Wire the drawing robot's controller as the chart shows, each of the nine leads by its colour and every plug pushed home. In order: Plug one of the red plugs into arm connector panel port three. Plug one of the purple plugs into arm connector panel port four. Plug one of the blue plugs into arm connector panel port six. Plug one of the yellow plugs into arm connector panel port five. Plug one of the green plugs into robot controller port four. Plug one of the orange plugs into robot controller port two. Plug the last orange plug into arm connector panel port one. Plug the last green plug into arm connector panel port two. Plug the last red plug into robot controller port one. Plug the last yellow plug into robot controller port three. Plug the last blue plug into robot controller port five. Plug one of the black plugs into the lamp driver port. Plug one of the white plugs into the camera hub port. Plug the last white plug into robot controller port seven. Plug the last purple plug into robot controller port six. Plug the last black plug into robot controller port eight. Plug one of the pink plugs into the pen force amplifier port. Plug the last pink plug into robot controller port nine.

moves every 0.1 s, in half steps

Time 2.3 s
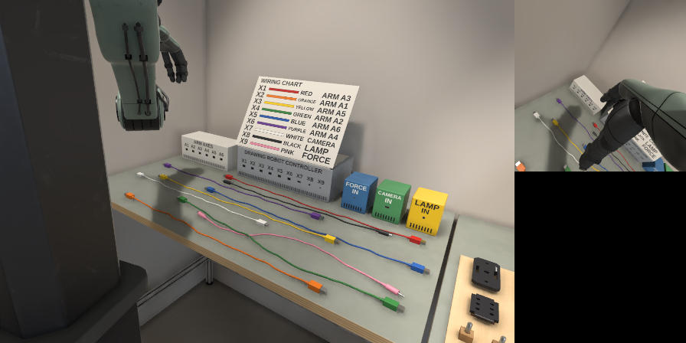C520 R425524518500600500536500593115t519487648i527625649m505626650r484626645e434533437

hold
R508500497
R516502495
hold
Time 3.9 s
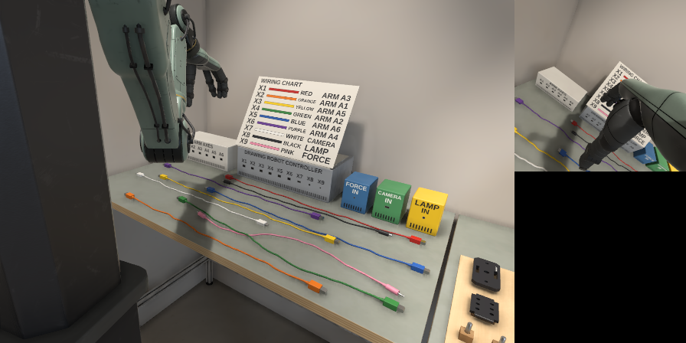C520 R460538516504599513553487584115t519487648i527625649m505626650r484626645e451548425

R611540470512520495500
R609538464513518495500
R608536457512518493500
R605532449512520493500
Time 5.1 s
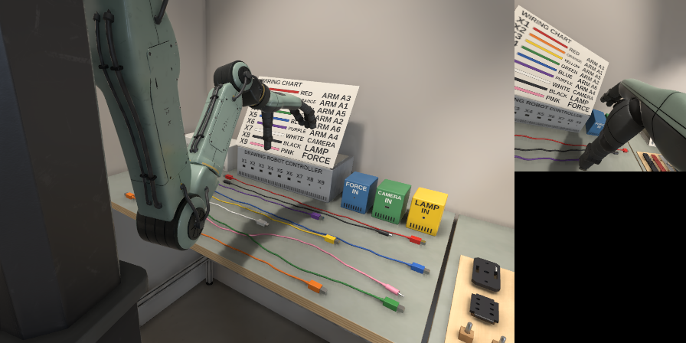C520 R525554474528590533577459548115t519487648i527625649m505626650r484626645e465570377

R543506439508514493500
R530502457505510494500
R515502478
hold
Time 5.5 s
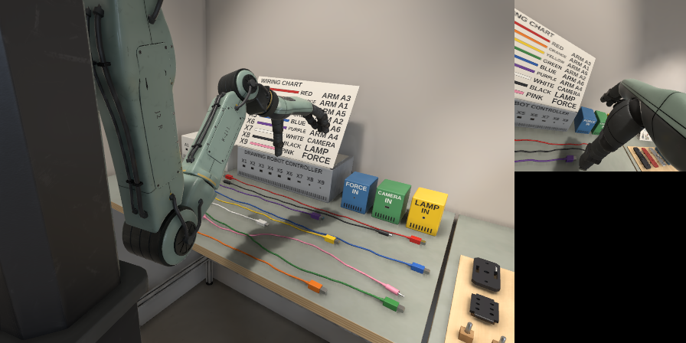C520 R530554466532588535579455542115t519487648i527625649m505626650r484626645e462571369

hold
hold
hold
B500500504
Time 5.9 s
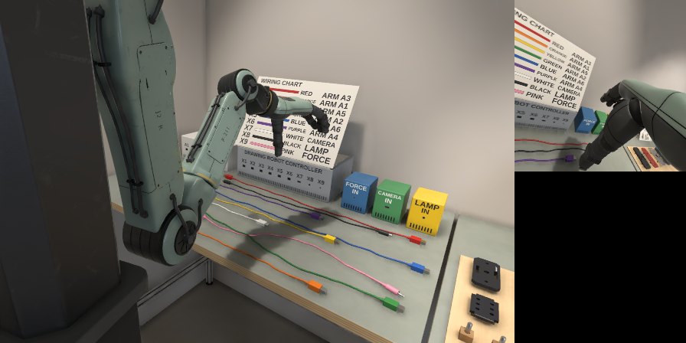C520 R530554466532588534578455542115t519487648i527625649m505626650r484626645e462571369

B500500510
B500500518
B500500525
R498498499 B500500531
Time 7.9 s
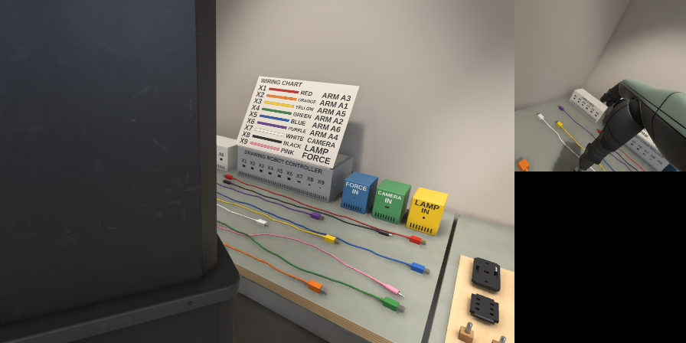C520 R419554486499588547526455585115t519487648i527625649m505626650r484626645e440571369

B500500548
B500500543
B500500538
B500500531
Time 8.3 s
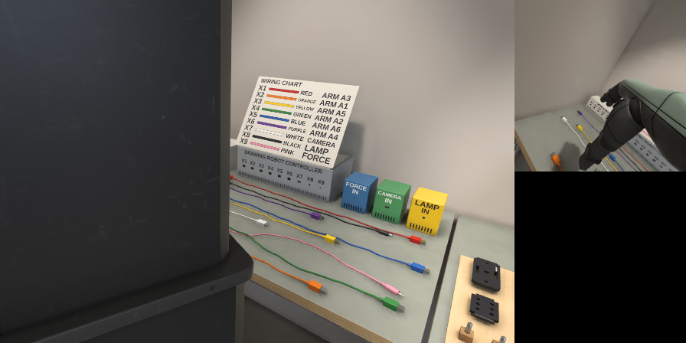C520 R400554480493588547515455588115t519487648i527625649m505626650r484626645e437571367

R502500501 B500500524
B500500518
R502500501 B500500511
B501500503
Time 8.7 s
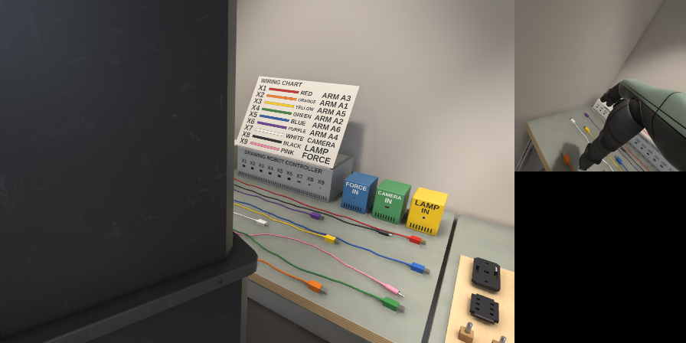C520 R394554478491588546511455588115t519487648i527625649m505626650r484626645e435571366

B506500496
B515500490
B526500484
B536499478
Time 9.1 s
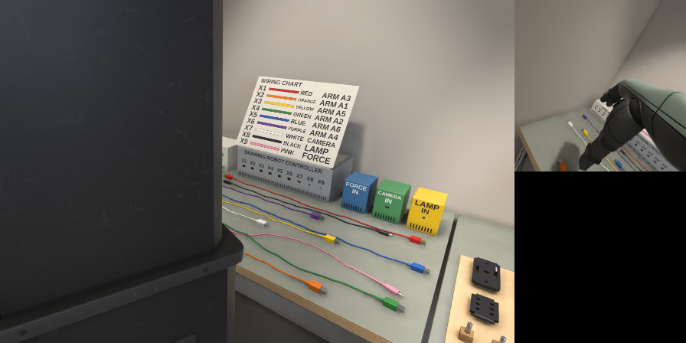C520 R395554486492588547514454588115t519487648i527625649m505626650r484626645e432571372

R499504506 B543499473
B549499471
B554498468
B557498465
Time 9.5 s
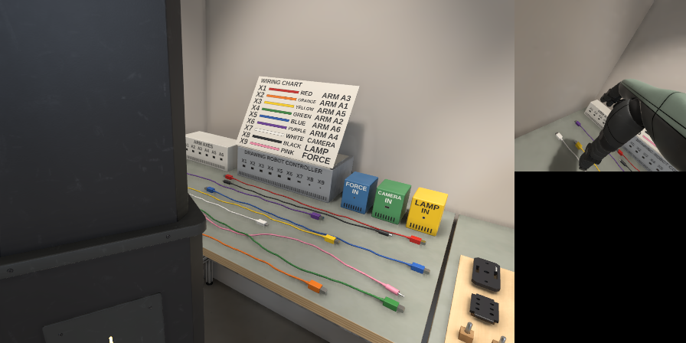C520 R398554511497588547522454586115t519487648i527625649m505626650r484626645e424571392

B558498467
B557498467
B553498469
B548499472
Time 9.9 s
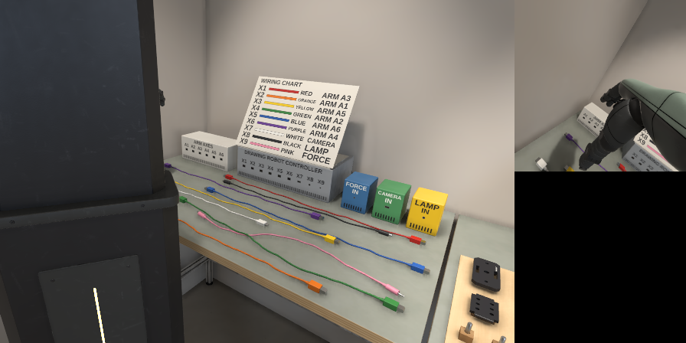C520 R402555537502588547531455584115t519487648i527625649m505626650r484626645e417571416

B542499476
B534499479
B525499485
R499498497 B515500493
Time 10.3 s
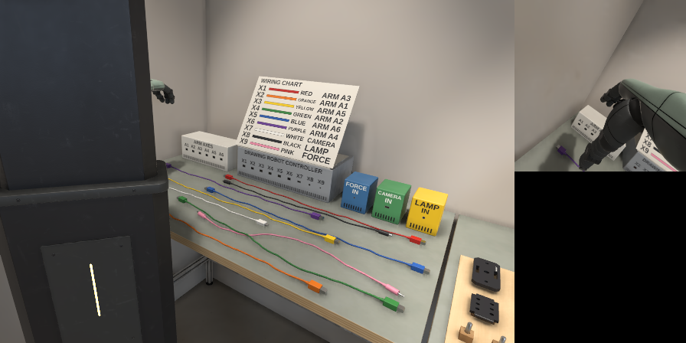C520 R406555551504588547535455582115t519487648i527625649m505626650r484626645e413571431

hold
hold
hold
hold
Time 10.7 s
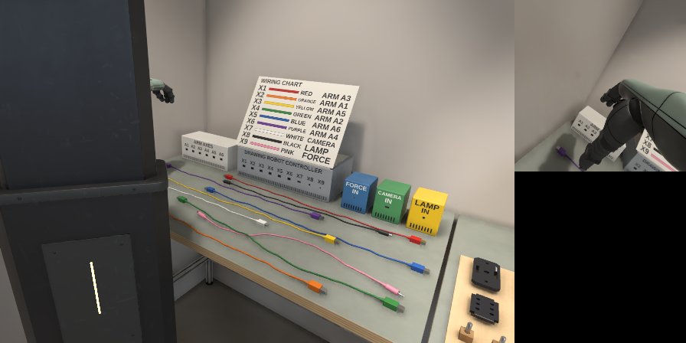C520 R406554551504588547535455582115t519487648i527625649m505626650r484626645e413571432

hold
hold
hold
hold
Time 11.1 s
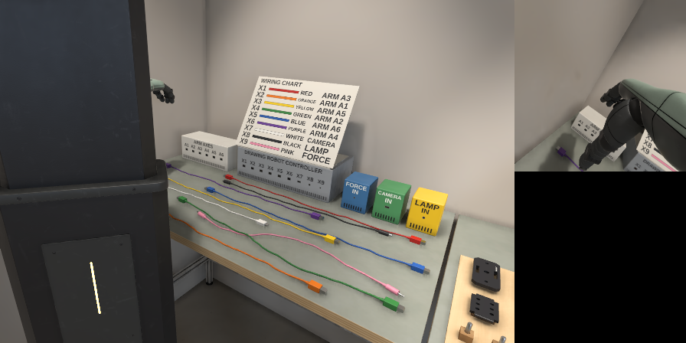C520 R406554551504588547535455582115t519487648i527625649m505626650r484626645e413571432

R500502500
R499514502e500514500
R500530500e500532500
R500540500e500542500
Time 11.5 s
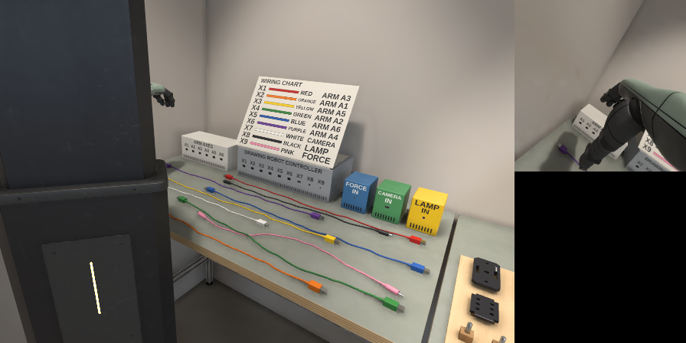C520 R406559551504588547535455582115t519487648i527625649m505626650r484626645e413575432

R500538500e499542502
R500530500e499532502
R500514500e500516500
hold
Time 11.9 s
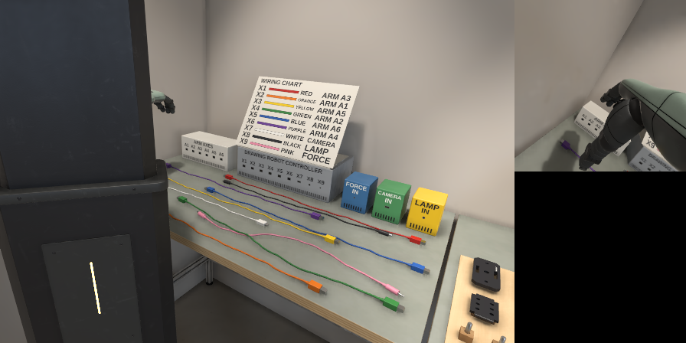C520 R406564551504588547535455582115t519487648i527625649m505626650r484626645e413582432

hold
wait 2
Rm500499500
Ri498500500m500486501r500492501
Ri495500500m500449485r500462497
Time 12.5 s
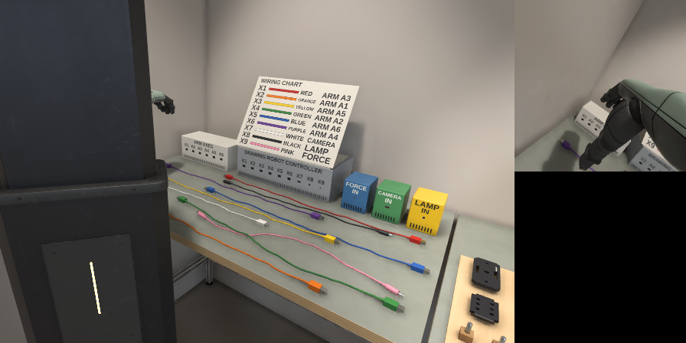C520 R406564551504588547535455582114t519487648i526625649m505615650r484620646e413581432

Ri493500499m502433456r502429468
Rm503450448r502438444
Rm502480463r504469443
Rr501494467
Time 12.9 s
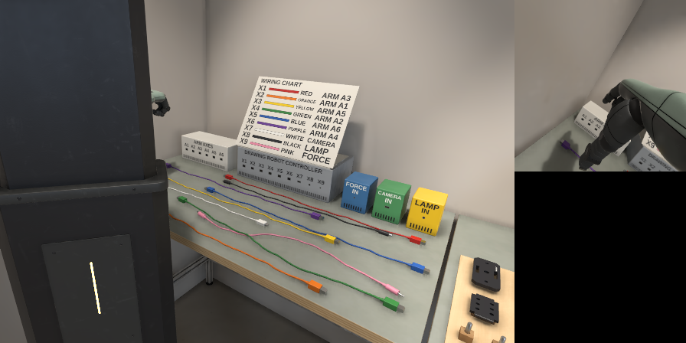C520 R406564551504588547535455582083t520487647i520625648m508553596r486549586e413581432

Rm500499493
Rm500500494
hold
hold
hold
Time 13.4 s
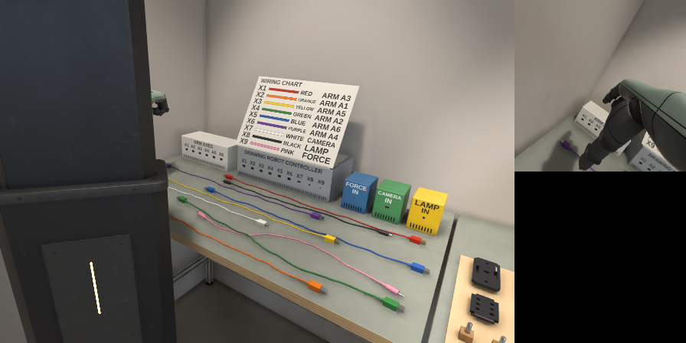C520 R406564551504588547535455582083t520487647i520625648m508552589r486549580e413581432

R515508496t500503501i500490502
R534516494499500502500t500507501i500487502
R555524492496502507500t500509501i500486501
R575532488496504512500t500510500i500489500
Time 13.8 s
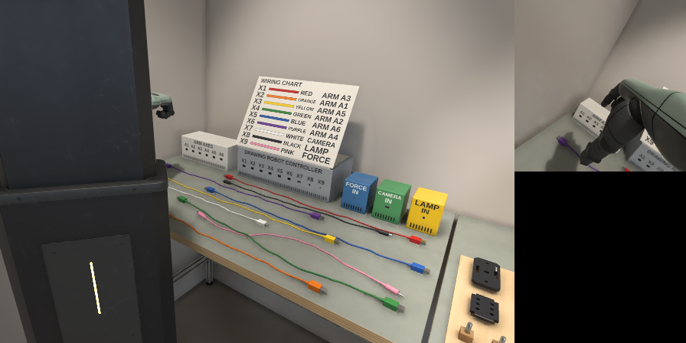C520 R413568550502589546537457582069t520494649i520612650m508552589r486549580e414582429

R587538487496504513500t500510500i500490500
R589538486495504515500t500510500i500490500
R592540485494506517500t500511500i500489500
R591540487492506516500t500511500i500489500
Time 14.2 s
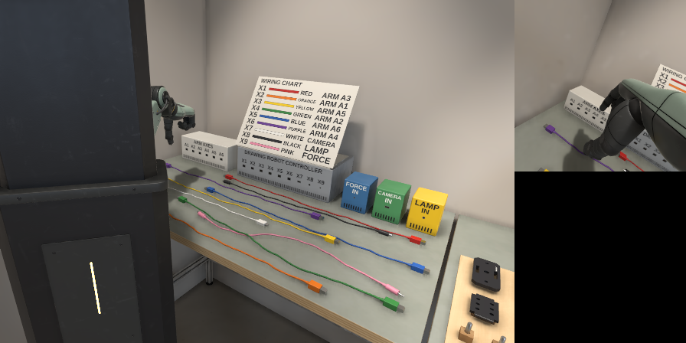C520 R432576547492590542544465583049t520507649i520598650m508552589r486549580e415582424

R591540487492506516500t500511500i500489500
R594542486494506517500t500510500i500489500
R597542485494506517500t500510500i500490500
R601544485491506518500t500510500i500495500
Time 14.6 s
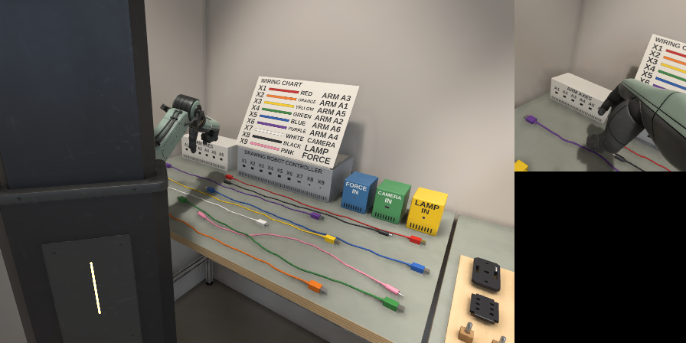C520 R452586543481591538551476583029t520520649i520584650m508552589r486549580e417582427

R606548483490506520500t500510500i500496500
R607552486490506520500t500501499i500496499
R602554488490508520500t501509498i502486497m500500498r500500497
R587554491491506518500t500501500i500499500m500500501r500500499
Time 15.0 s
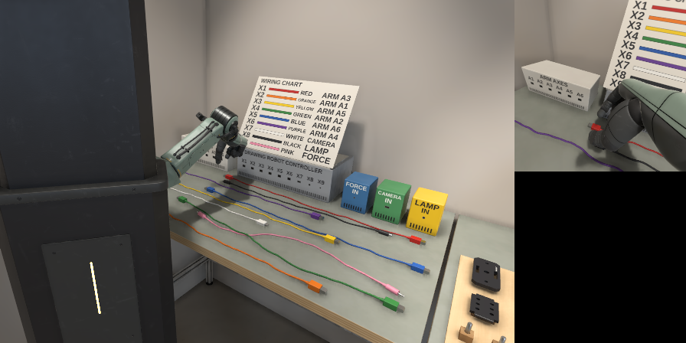C520 R475597540467589533558491581017t520528648i521577649m508552589r486549579e425581435

R566556497493504514500t499502501i499504501m500500501
R544550502496504509500t500502500i500501500m500500501
R524540505496504504500t501512497i502489497m500500497r500500498
R510524503t500501500i499502500m500501500r500500501
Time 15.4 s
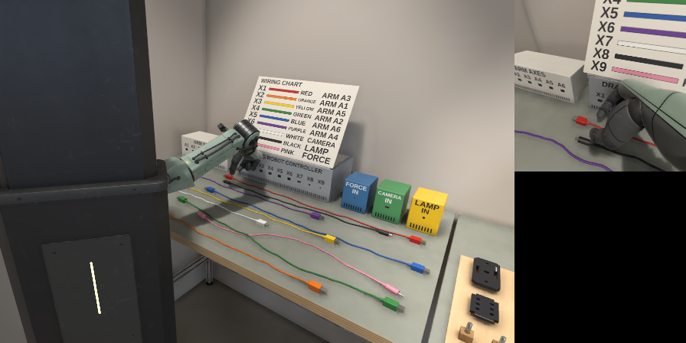C520 R486608540460586530560500580010t520534648i522574648m508552589r486549578e432579439

Rm500500501
Ri498508502m500500502
hold
hold
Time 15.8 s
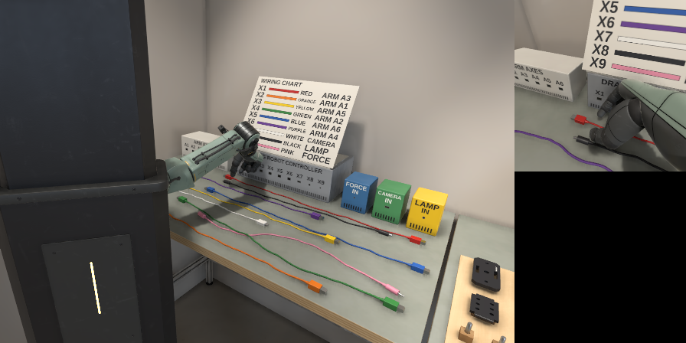C520 R486609540460587530560500580015t519532649i520580650m508552590r486549580e432579439

hold
hold
R488502512502504501500
R476506526502510501500
R464510536499512502500
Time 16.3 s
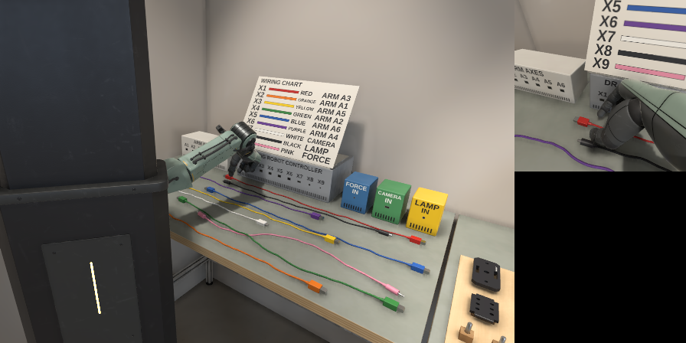C520 R484610543461586532563500578015t519532649i520580650m508552590r486549580e430579439

R461512539499512502500
R473518527500510500500
R488524512
R496524504
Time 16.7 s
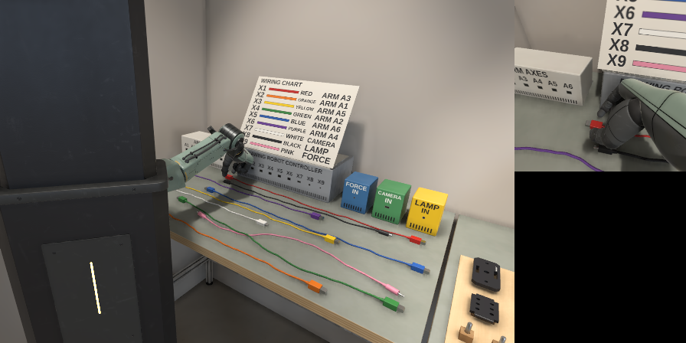C520 R478614549463587534568501573015t519532649i520580650m508552590r486549580e428580439

R499520502
R500510500502496501500
R501504498500490500500
R504500497501488498500
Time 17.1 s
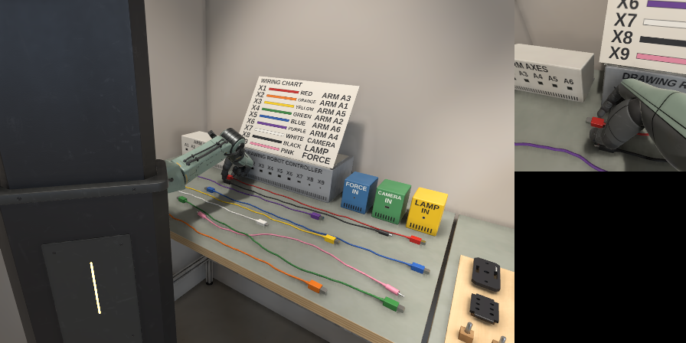C520 R477617549461586532565501576015t519532649i520580650m508552590r486549580e428580439

R504498500501488498500
R502498501500492500500
R500500500
hold
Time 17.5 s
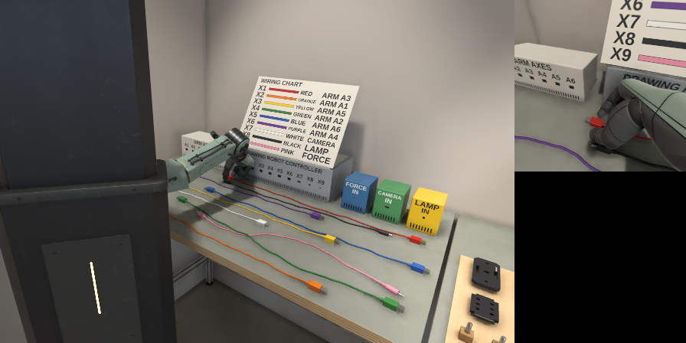C520 R478616549460586530560500580015t519532649i520580650m508552590r486549580e430579440

Rt500502500i500498500
Rt500505500i501495500
Rt500505500i501495500
Rt500504500i501495500
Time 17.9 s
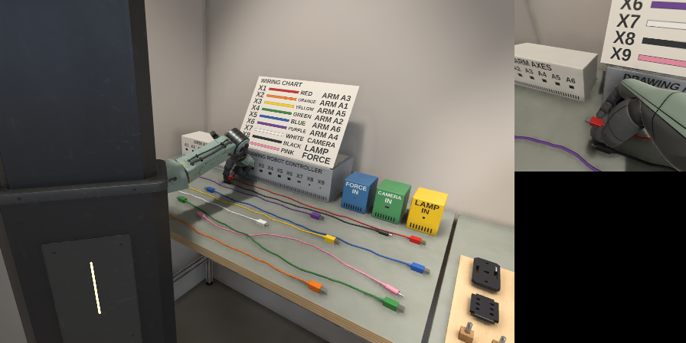C520 R478616549460586530561500580009t520536649i521576650m508552590r486549580e430579440

Rt500504500i500495500
Rt500504500i500495500
Rt500504500i500495500
Rt500502499i501496499
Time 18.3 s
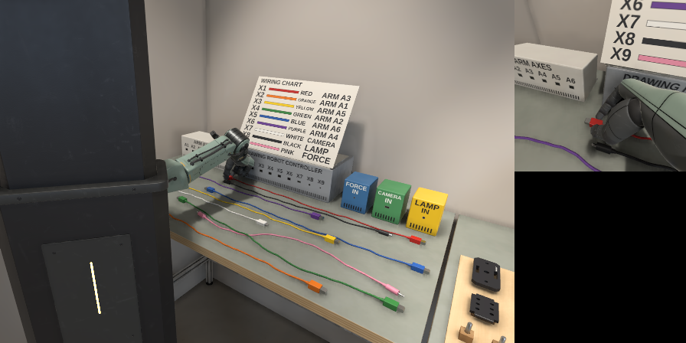C520 R478616549460586531561500580004t520539649i521572651m508552590r486549580e430579440

Rt501508497i502490496m500500497r500500497
Rt501515495i502484494m500499496r500500496
Rt502518494i503484494
Ri503485495m500500496r500500497
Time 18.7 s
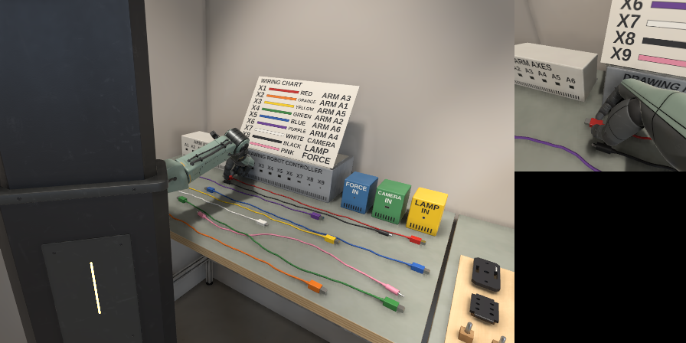C520 R478616549460586530561500580002t519540648i522570650m508552586r486549576e430579440

Rt502517495m500500496r500500497
Rm500500496r500500497
Ri502484494m500500496r500501497
R500498500m500500496r500501497
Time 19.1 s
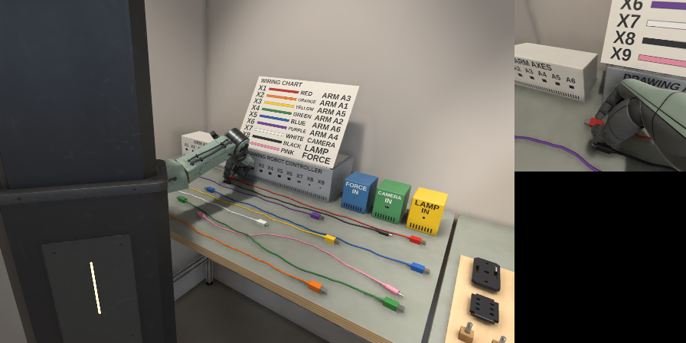C520 R478616549460586530561500580002t519540648i522571650m508552580r486549572e430579440

R497484496500502500500
R492468489500506500500m500501497r500501497
R484452479499514502500
R474438472499524502500
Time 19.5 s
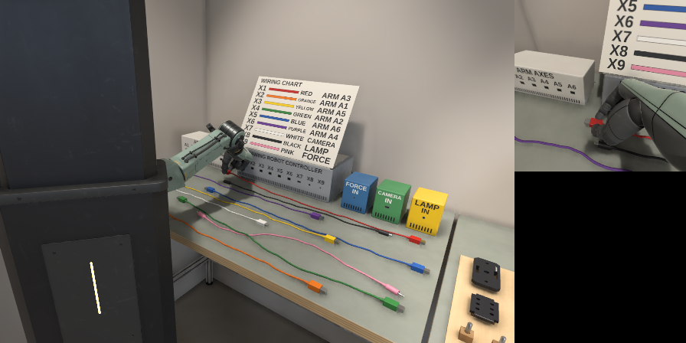C520 R476608546462586534567500574002t519540648i522570650m508553577r486551569e427580438

R464428473499536502500t503516495m500501498r500501498
R459424480498544504500
R454434498498546504500
R451448514499546502500
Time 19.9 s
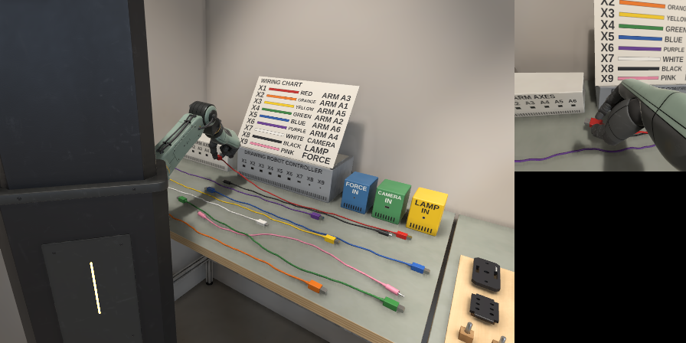C520 R467593543474586544588502548003t520540648i522570650m508554575r486551567e420581432

R449460526499544502500
R447472536498542504500
R442482541498540504500
R438490545497540501500
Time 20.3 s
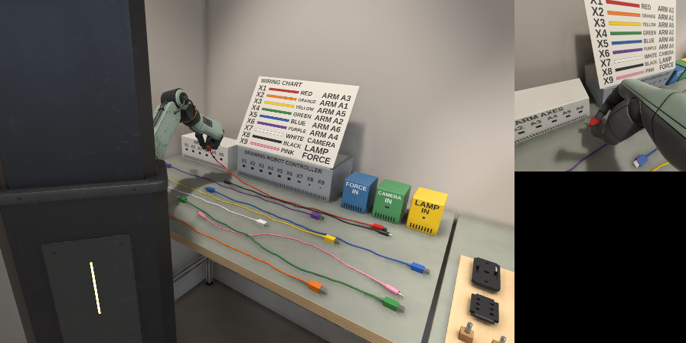C520 R455587551488586550598504517003t520540648i522570650m508554575r486551567e418581438

R433498550497542501500
R429504554498544504500
R428516556498546504500
R429524554498548504500
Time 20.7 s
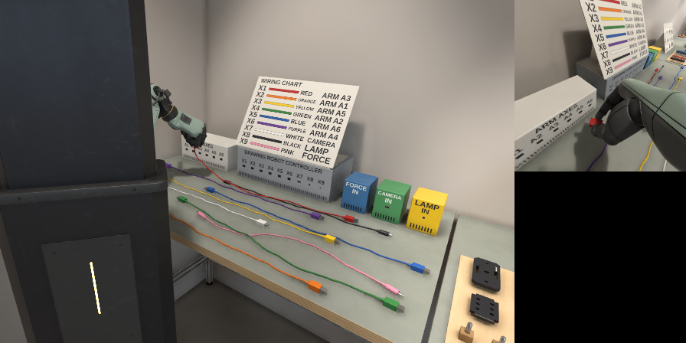C520 R441590563505586550598505482003t520540648i522570650m508554575r486551567e414577455

R442530550499544502500
R458536544499538502500
R469538540498536504500
R480538541498530504500
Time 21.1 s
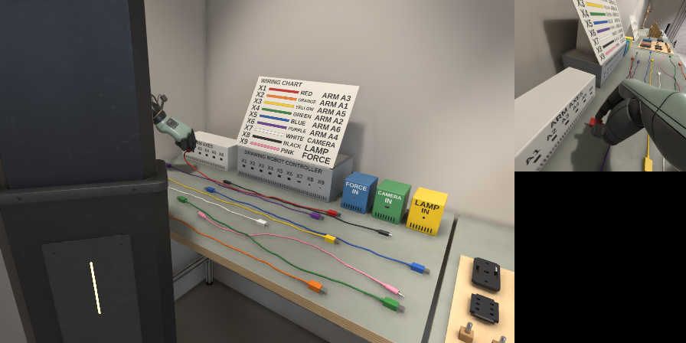C520 R432598573519587546588506453003t520540648i522570650m508554575r486551567e407569473

R494538544499526502500
R505534540499520502500
R512526535499512502500
R513516524499506502500t504516495
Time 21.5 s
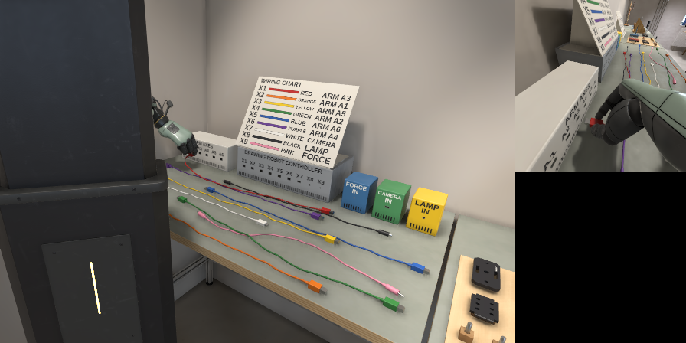C520 R434605581524587543581506441003t520540648i522570650m508554575r486551567e405560486

R509506509
hold
hold
hold
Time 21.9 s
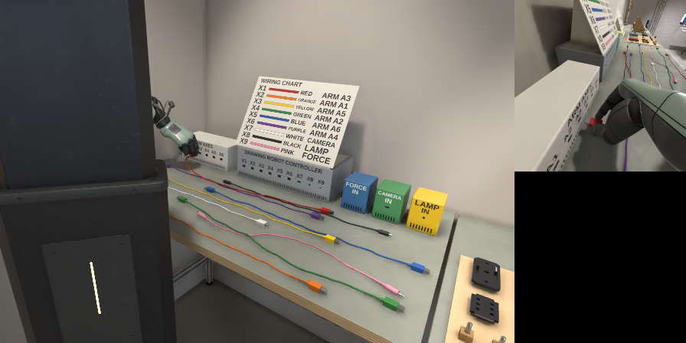C520 R434605581524587543581506441003t520540648i522570650m508554575r486551567e406559487

hold
hold
hold
hold
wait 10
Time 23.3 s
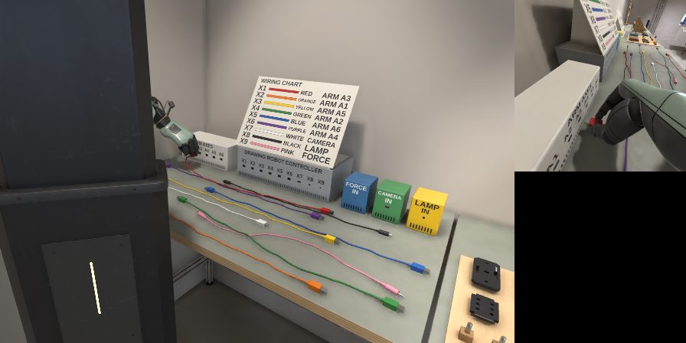C520 R434605581524587543581506441003t521540648i522570650m508554575r486551567e406559487

R503500504499498502500i502485495
R505502507
R506502510496498503500t503515495i502486495
R507502508496496503500
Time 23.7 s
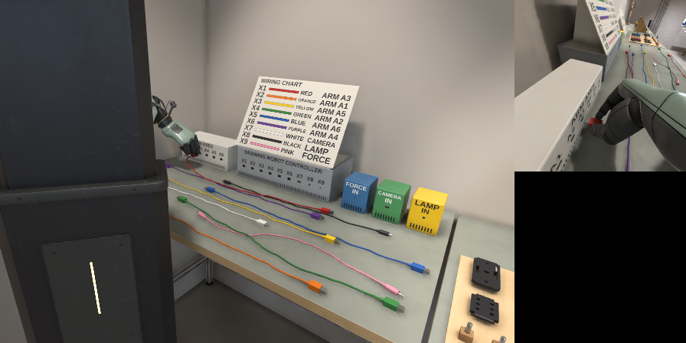C520 R435606583522588542582507443003t521540648i522571650m508554575r486551567e406558488

R507500508t503514496
R506498505i501486495
R504498506t502514496
R504500506
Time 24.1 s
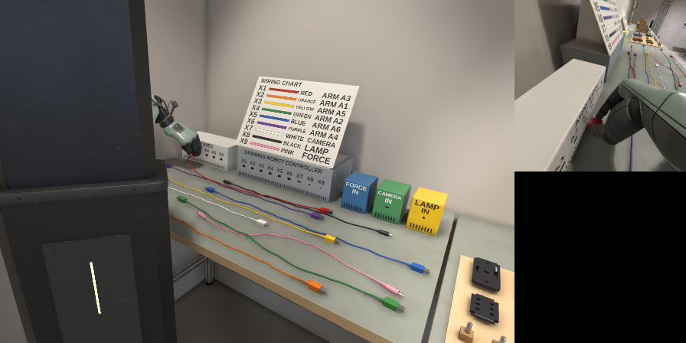C520 R437606584521588542582507443003t521540648i521571650m508554575r486551567e407557489

R502500505500502500500
R503500504500504500500
hold
hold
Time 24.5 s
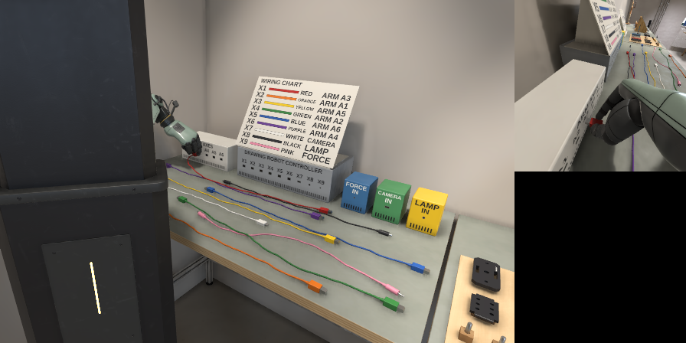C520 R437606585522588541581507442003t520540648i521571650m508554575r486551567e407556491

hold
Rt504522492i504479492m500500501r500500501
R501502503t504529489i505472488
R501502503500502500500
R502500505t504529489i504471487
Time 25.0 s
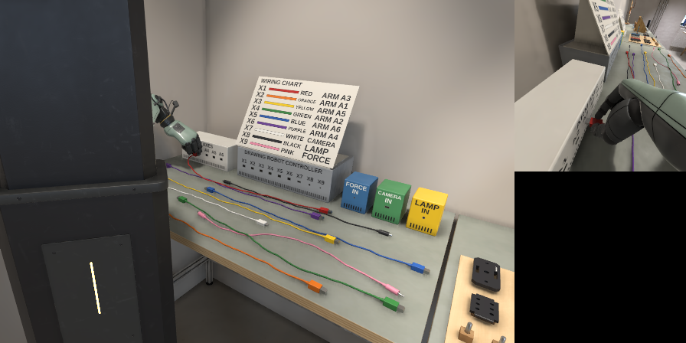C520 R437606585522589541581507441002t520542648i524571650m508554576r486551568e407555491

R502502510500504500500
R503502513500508500500
R504502515500508500500
R505502518500508500500t507528488i504470486r500500499
